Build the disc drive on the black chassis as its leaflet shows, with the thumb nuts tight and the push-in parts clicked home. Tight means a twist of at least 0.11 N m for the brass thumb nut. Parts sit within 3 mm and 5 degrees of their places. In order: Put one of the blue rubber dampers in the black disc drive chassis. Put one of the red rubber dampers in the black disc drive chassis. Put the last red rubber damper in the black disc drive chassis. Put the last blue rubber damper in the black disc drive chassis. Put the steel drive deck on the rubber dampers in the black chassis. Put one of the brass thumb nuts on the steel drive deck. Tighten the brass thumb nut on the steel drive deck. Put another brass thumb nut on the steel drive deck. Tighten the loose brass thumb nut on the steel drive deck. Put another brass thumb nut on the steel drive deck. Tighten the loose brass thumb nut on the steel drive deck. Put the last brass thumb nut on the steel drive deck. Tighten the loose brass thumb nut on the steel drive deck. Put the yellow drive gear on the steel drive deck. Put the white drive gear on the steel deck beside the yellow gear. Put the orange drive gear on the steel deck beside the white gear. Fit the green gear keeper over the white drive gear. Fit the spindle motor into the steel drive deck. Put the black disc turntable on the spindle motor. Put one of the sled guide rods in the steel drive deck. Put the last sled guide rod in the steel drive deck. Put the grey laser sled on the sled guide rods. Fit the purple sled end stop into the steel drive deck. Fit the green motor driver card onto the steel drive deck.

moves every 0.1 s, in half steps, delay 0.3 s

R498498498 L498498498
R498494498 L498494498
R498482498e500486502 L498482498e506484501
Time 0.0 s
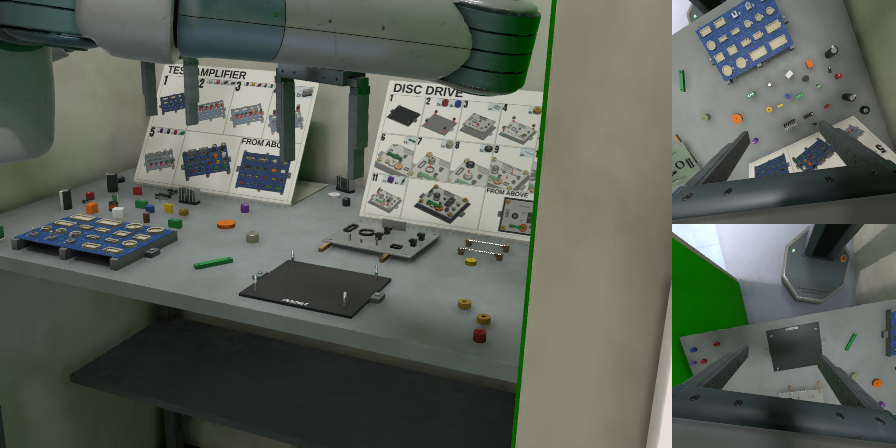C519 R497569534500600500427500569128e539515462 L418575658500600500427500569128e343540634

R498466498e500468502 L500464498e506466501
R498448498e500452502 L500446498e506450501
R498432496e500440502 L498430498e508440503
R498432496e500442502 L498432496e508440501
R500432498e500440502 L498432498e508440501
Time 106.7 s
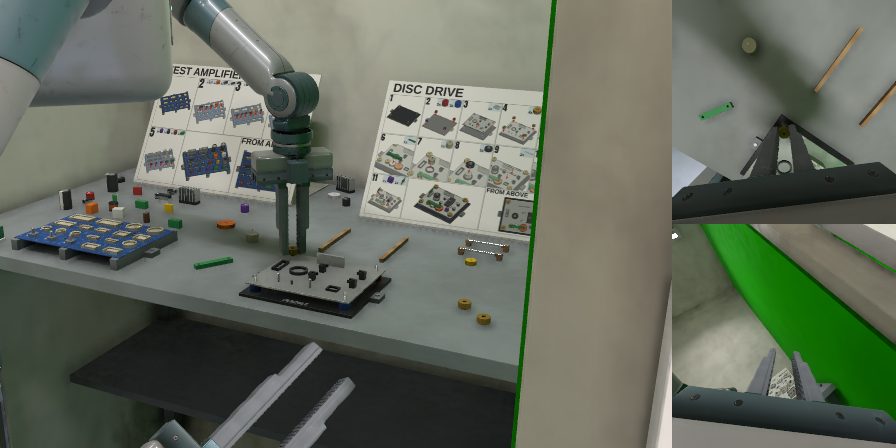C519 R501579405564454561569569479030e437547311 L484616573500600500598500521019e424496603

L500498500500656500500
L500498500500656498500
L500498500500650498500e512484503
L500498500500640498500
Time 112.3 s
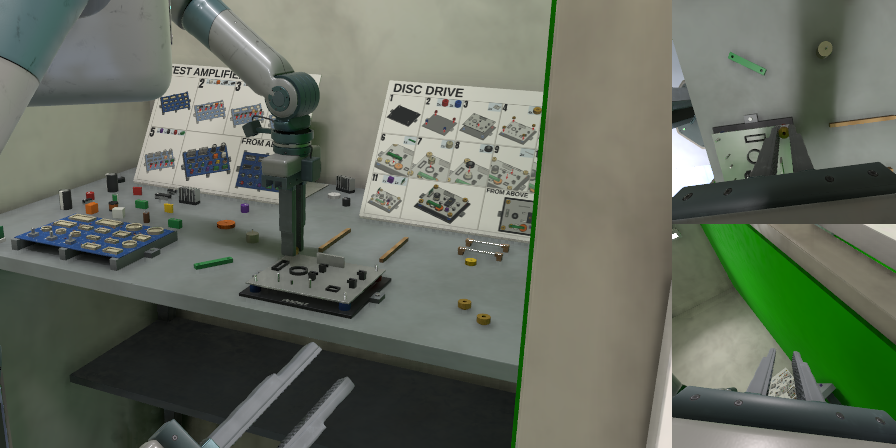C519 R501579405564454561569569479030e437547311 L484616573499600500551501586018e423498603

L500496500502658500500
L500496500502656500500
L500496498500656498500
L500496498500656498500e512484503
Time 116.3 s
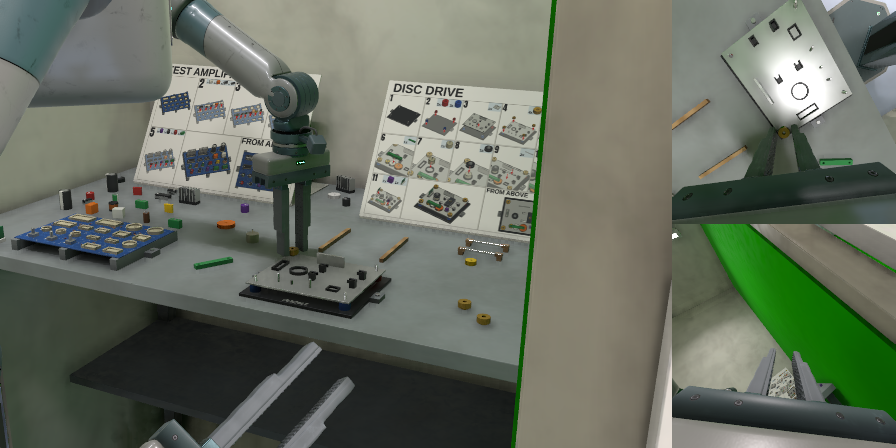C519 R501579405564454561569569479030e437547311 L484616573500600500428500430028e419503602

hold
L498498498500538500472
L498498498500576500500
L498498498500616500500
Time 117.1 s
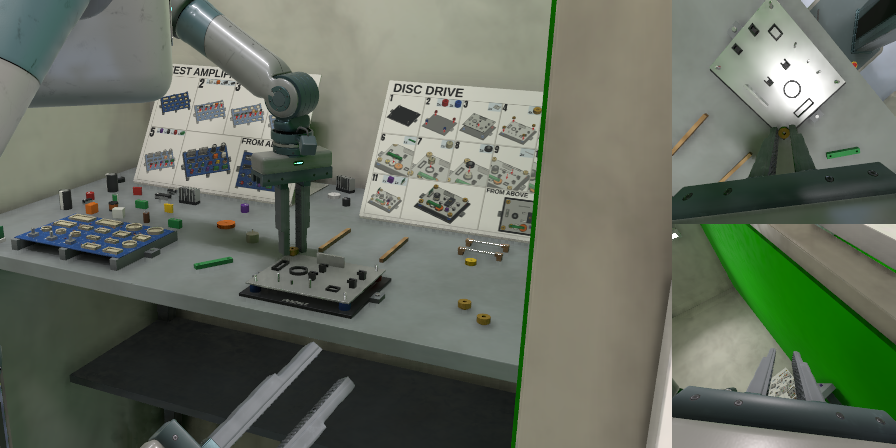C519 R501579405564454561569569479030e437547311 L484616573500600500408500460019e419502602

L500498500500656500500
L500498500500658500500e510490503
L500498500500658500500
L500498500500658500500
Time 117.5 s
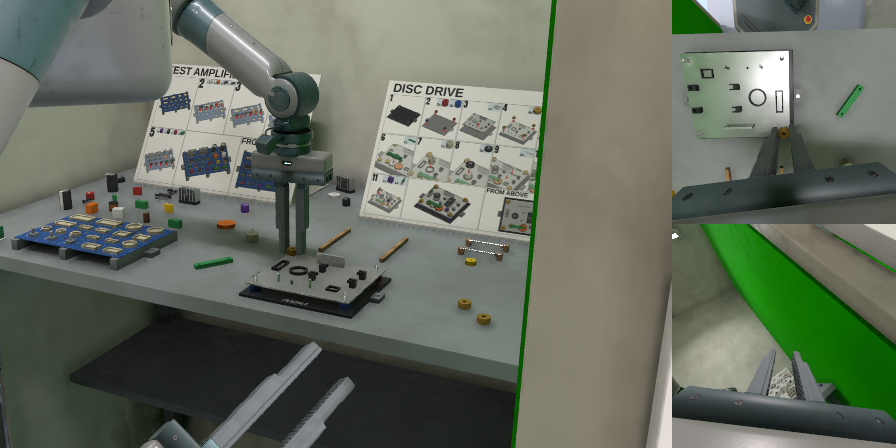C519 R501579405564454561569569479030e437547311 L484616573500600500414500550019e420501602

L500498500500656500500e508486505
L500498500500656498500
L500498500500656498500
L500498500500656498500
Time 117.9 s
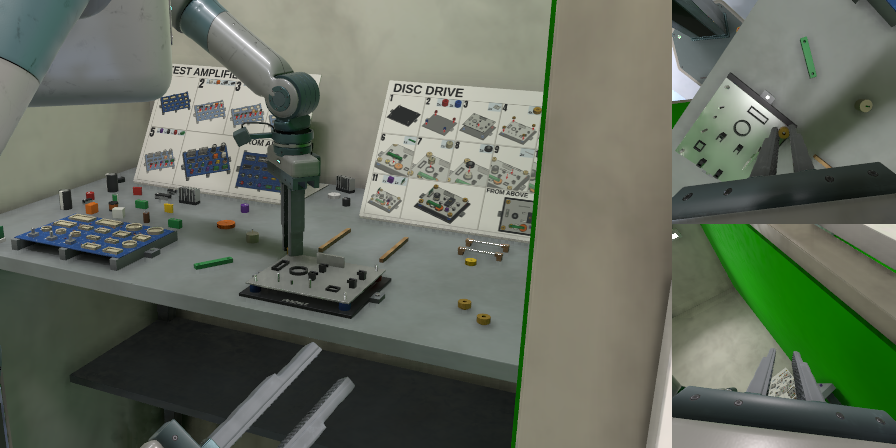C519 R501579405564454561569569479030e437547311 L484616573499600500471500596019e421500602

L498496500500656500500e510488503
L498496500502658500500
L500496500502658500500
L500496500500658500500
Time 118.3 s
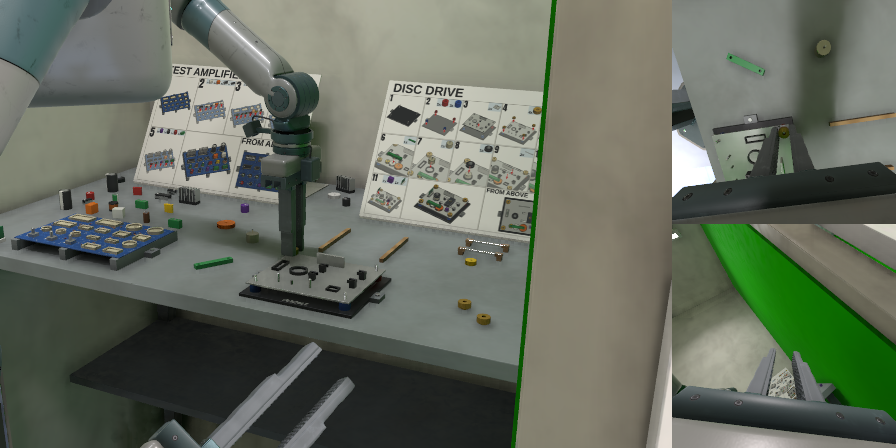C519 R501579405564454561569569479030e437547311 L484616573500600499561500579019e423498603

L500496500500656500500e512486503
L500496500500656498500
L500496500500656498500
L500496498500658498500
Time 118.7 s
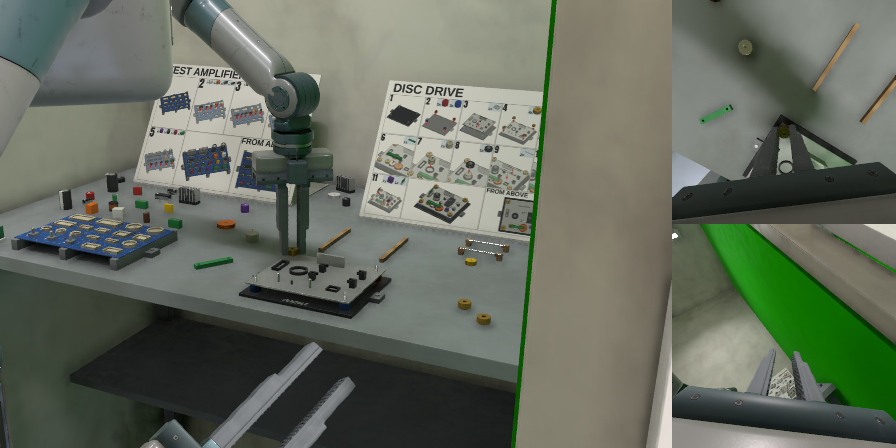C519 R501579405564454561569569479030e437547311 L484616573499600500600501506019e425496603

L498496496500658500500e514486503
L498496498500656500500
L498496498500648500500
L498496498500630500514
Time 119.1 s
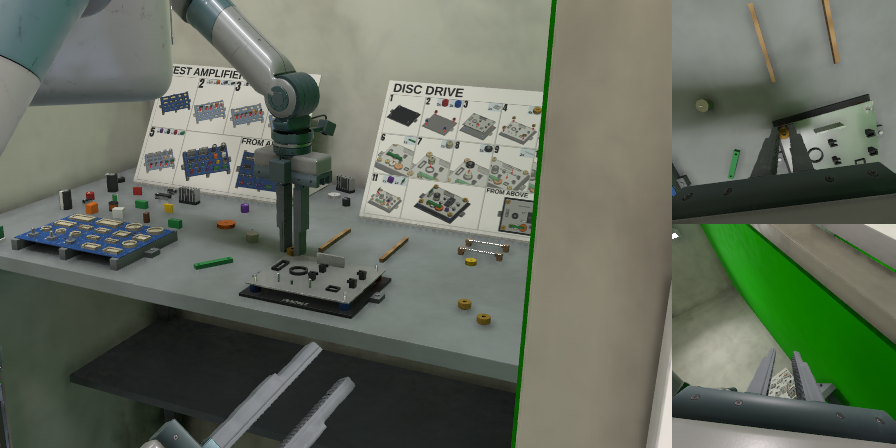C519 R501579405564454561569569479030e437547311 L484616574500600500577500437018e426495604

L496496498500562500510
L496496498500484500500
L496498498500412500500
L498498498500372500500e490506499
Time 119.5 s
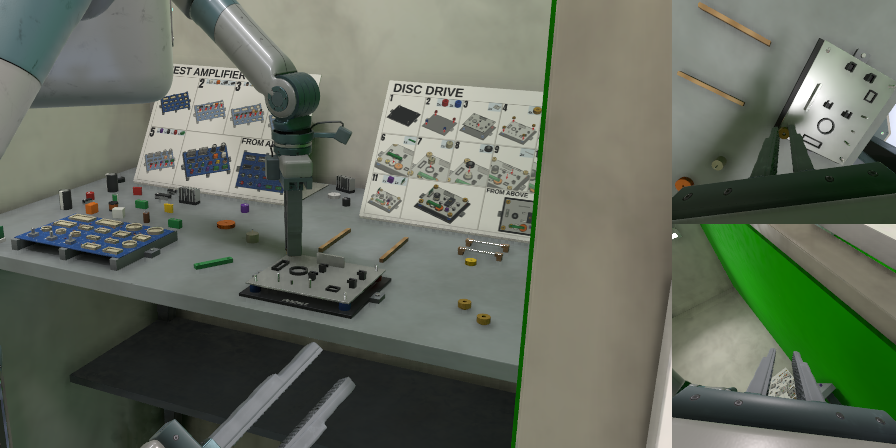C519 R501579405564454561569569479030e437547311 L484616573500600500507500400028e428493604

L500498498500352500500
L500498498500346500500
L498500498500344500500
L498498500502344500500
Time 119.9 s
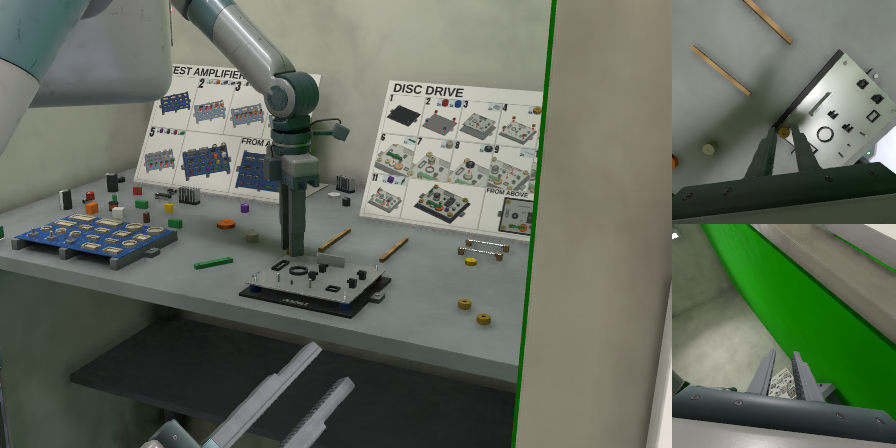C519 R501579405564454561569569479030e437547311 L484615573500600500549500413028e427494604

L498498500502344500500e490508499
L500498498502344500500
L500498498500342500500
L498498498500342500500
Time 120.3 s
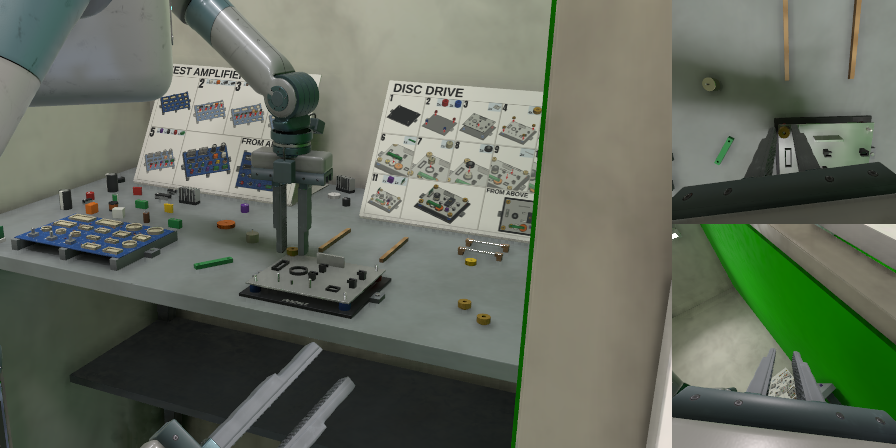C519 R501579405564454561569569479030e437547311 L484616573500600500598500479028e425495603

L498498498500342500500
L498498498500344500500e492504499
L500498498500344500500
L498498500500344500500
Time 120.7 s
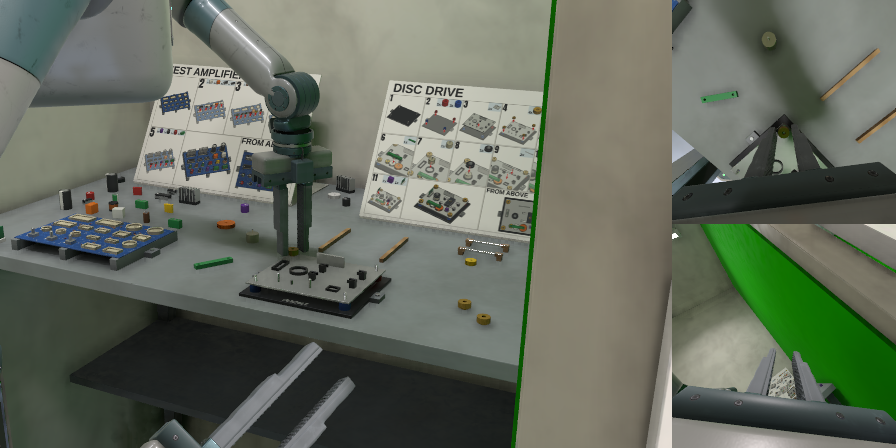C519 R501579405564454561569569479030e437547311 L484616573500600500573500568028e423497603

L500498500500344500500
L498498500500344500500
L498498498500342500500
L498498498500342500500
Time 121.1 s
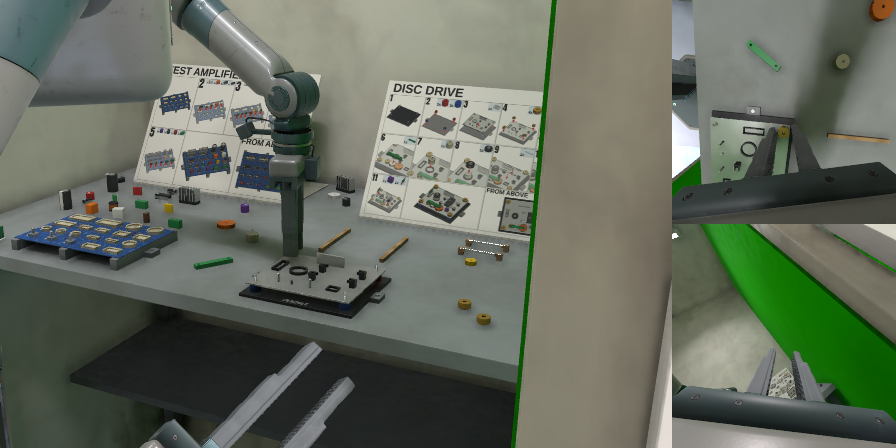C519 R501579405564454561569569479030e437547311 L484616573500600500508500600028e423498603

L498498498500342500500e494508497
L500498498500344500500
L500498498500344500500
L500498498500344500500
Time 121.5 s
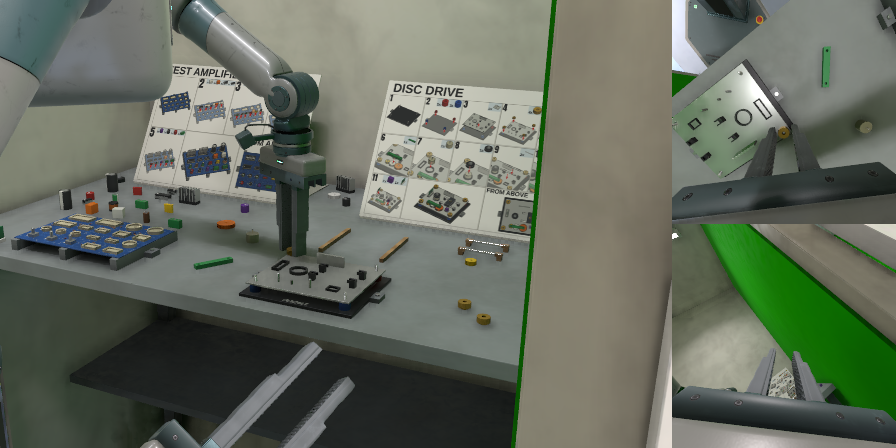C519 R501579405564454561569569479030e437547311 L484616573500600500423500564028e420501602

L498498498500344500500
L498498498502352500500e496508498
L498498498502364500500
L498498498500400500500
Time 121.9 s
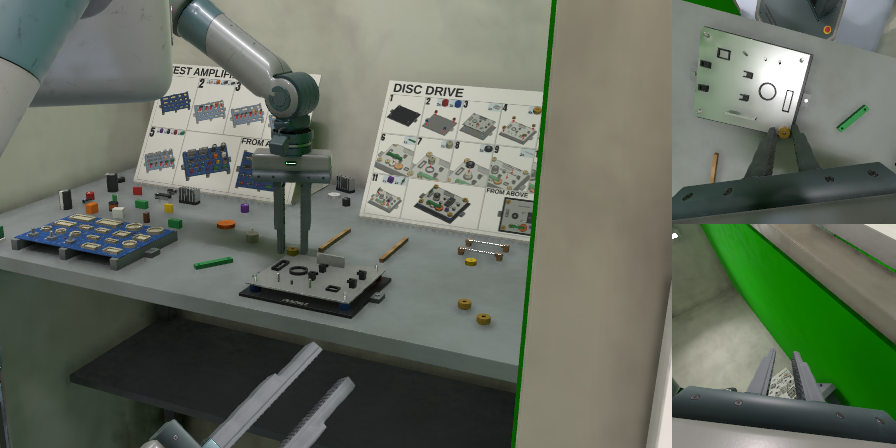C519 R501579405564454561569569479030e437547311 L484616573500600500400500495028e419501602

L500498498500440500500
hold
hold
hold
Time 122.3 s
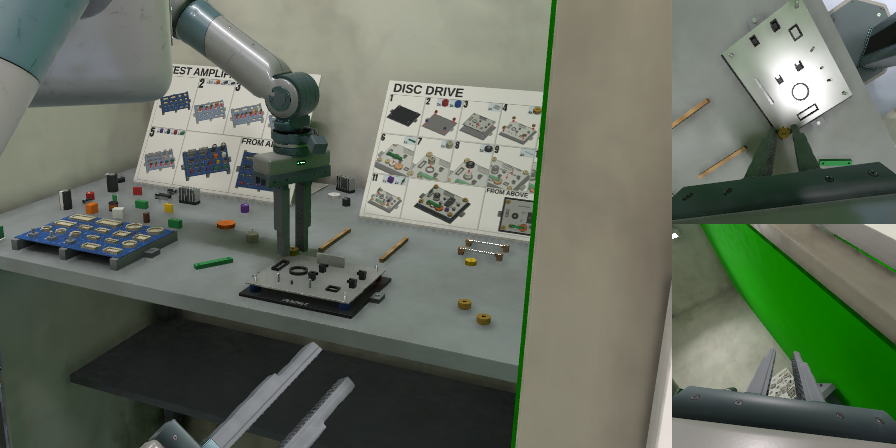C519 R501579405564454561569569479030e437547311 L484616573500600500428500430028e418503601

hold
L498498498500536500472
L498498498500574500500
L498498500500616500500
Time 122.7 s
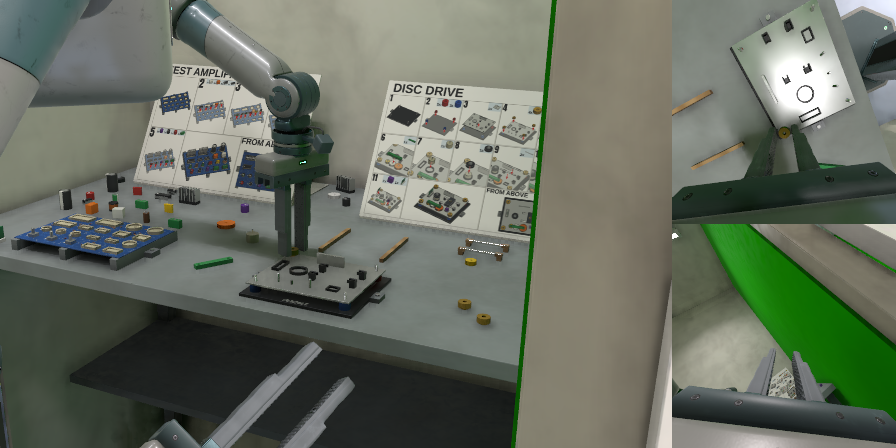C519 R501579405564454561569569479030e437547311 L484616573500600500431500428028e419503601

L498498500500638500500e508486505
L500498500500652500500
L500498500500656500500
L500498500500658500500
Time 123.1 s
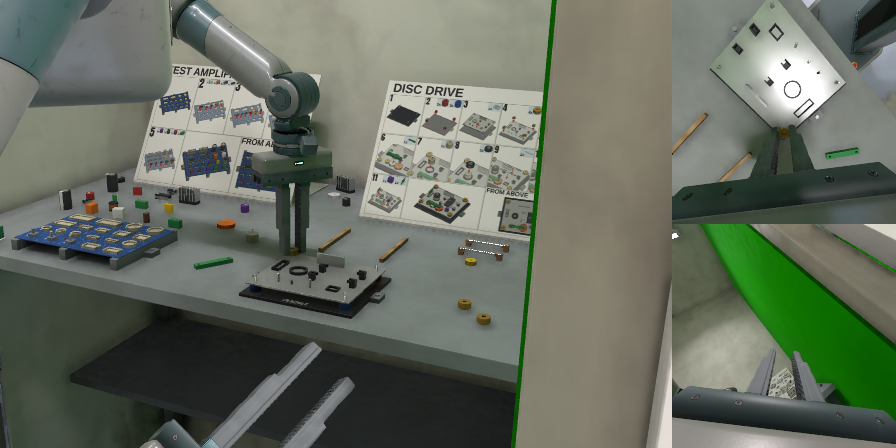C519 R501579405564454561569569479030e437547311 L484616573500600500405500469018e419502602

L500498498500658500500
L498498498500658500500
L498496498500660500500e510488503
L498496498500660500500
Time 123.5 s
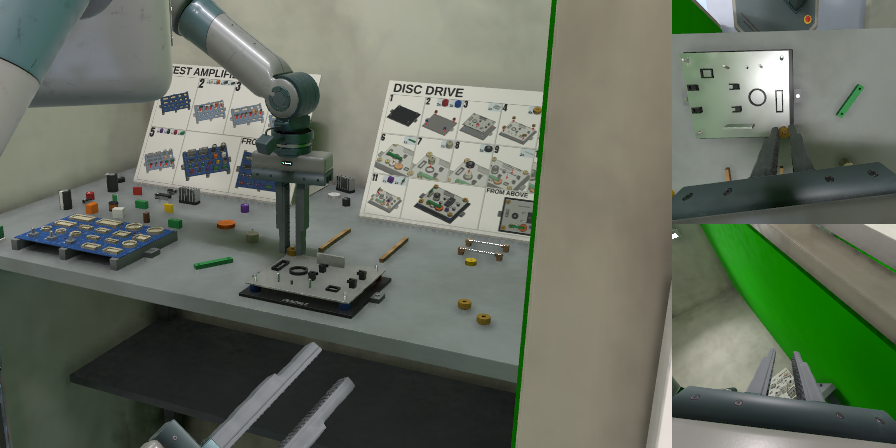C519 R501579405564454561569569479030e437547311 L484616573500600500409500541018e420501602

L498496498500660500500
L498496498500658500500
L498496500500658500500e510488503
L498496500500658500500
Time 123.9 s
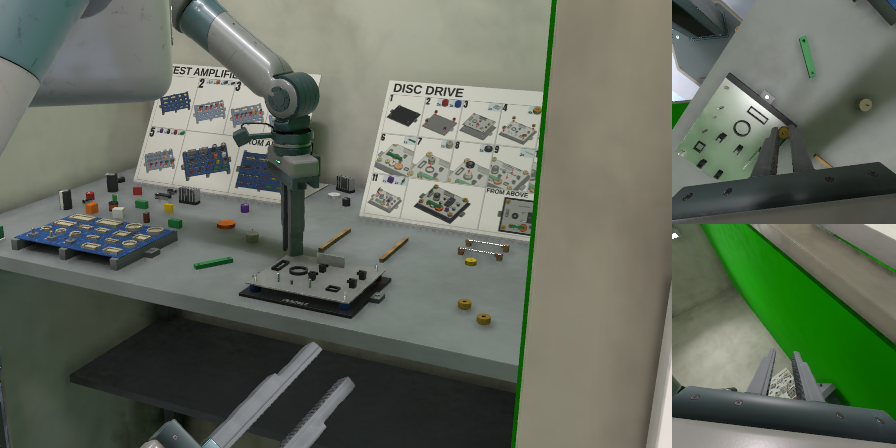C519 R501579405564454561569569479030e437547311 L484616573500600500483500599018e422499603

L498496500500660500500
L498496500500660500500
L498496500500660500500e510488503
L498496500500658500500
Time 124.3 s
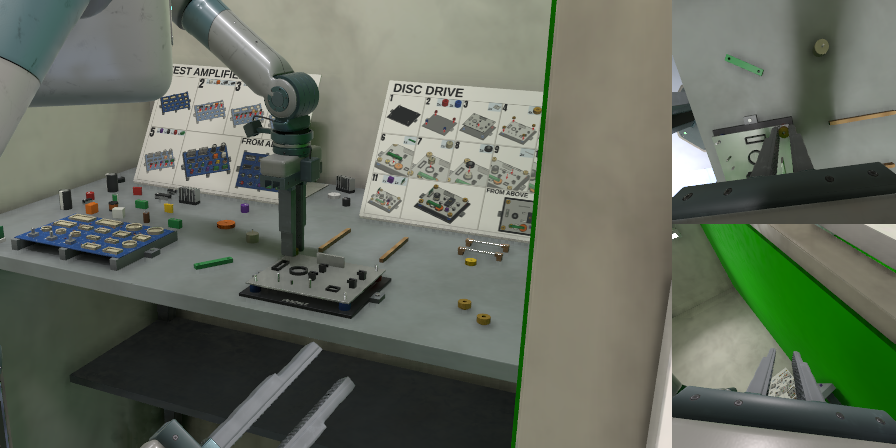C519 R501579405564454561569569479030e437547311 L484616573500600500563500577018e423498603

L500496500500656500500
L500496500502644500500
L500496500502630500500e512488503
L500496500500620498500
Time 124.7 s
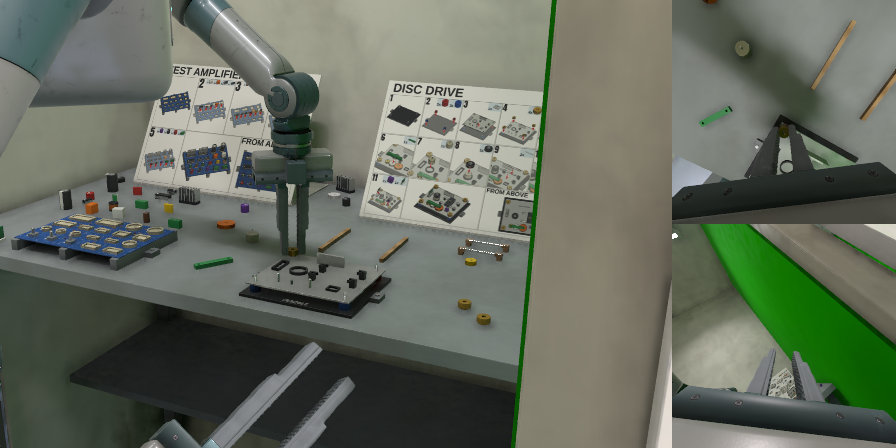C519 R501579405564454561569569479030e437547311 L484616573500600499600500502018e425496603

L500496500500614500500
L500496500500612500500
L500496500500612500500
L500496500500612498500
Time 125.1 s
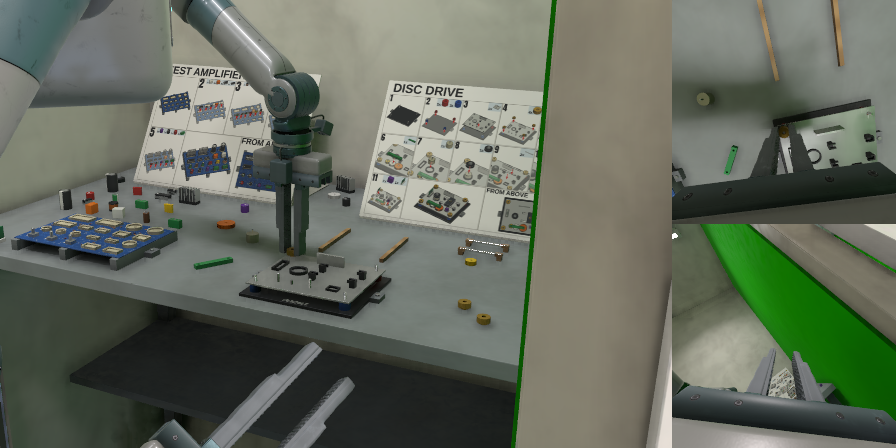C519 R501579405564454561569569479030e437547311 L484616573500600500583500445018e426495604

L500496500500610498500e512488501
L498496498500598498500
L498496498500582500500
L498496498502554500500
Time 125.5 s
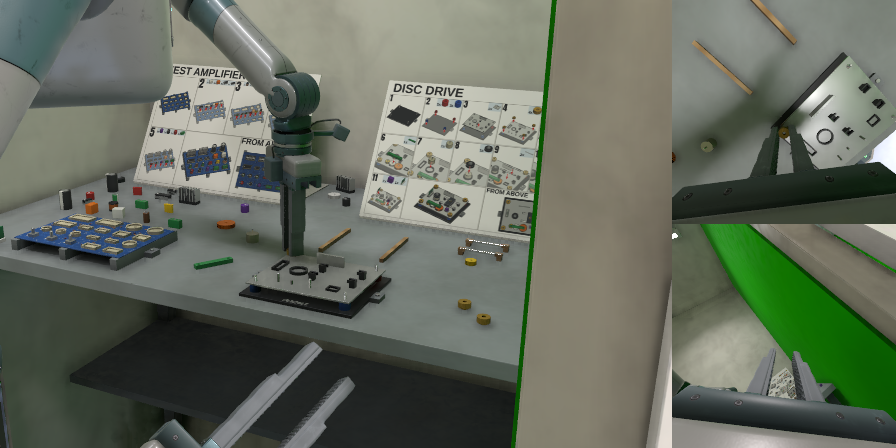C519 R501579405564454561569569479030e437547311 L484616573500600500537500407019e427494604

hold
L498498500
L498498500500502500500
hold
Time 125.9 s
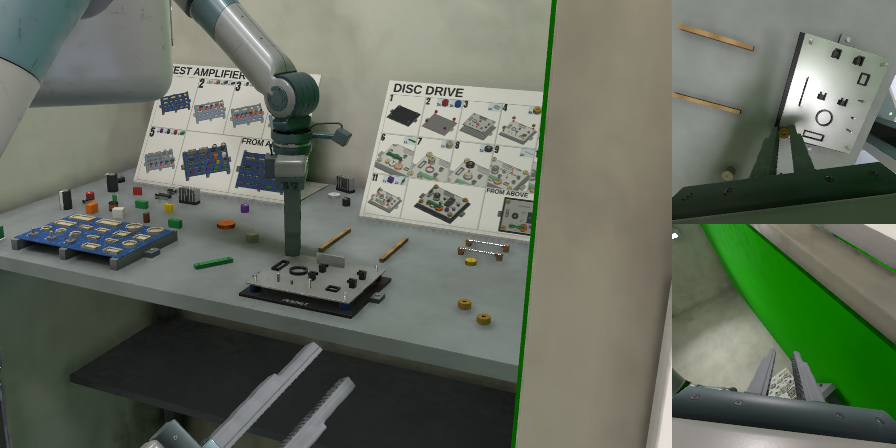C519 R501579405564454561569569479030e437547311 L484616573500600500495500400018e429492604

hold
hold
L498498500500500500514
L498498500500500500509
hold
